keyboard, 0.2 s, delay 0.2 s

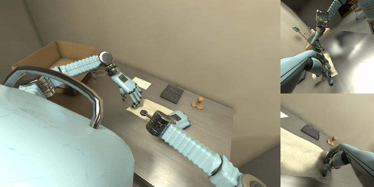R 212 545 369, 2 100 2, 78 -3 63, 24, tips 16 69 126, 25 109 127, 7 109 127, -11 109 123, -28 112 106. L -20 519 488, -4 100 2, -86 -5 51, 40, tips 16 -61 128, 24 -117 128, 7 -118 127, -11 -118 122, -28 -121 107. Camera 1462, 6 68 73, 100 -9 0

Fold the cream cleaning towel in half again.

R> a2 s2 x4 thumb 0 3 0 ring 0 -5 0 little 0 -5 0
